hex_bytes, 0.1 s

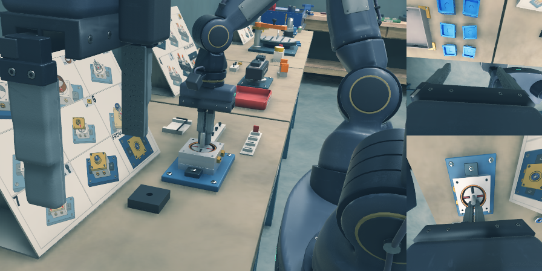R 26 335 837, 0 100 0, -96 0 27, 3. L -65 119 268, 0 100 0, 28 0 96, 110. Base. Camera 402, 2 36 93, 100 -7 0

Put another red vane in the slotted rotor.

8047FB7FC800800800D88800800800800800800000800800800
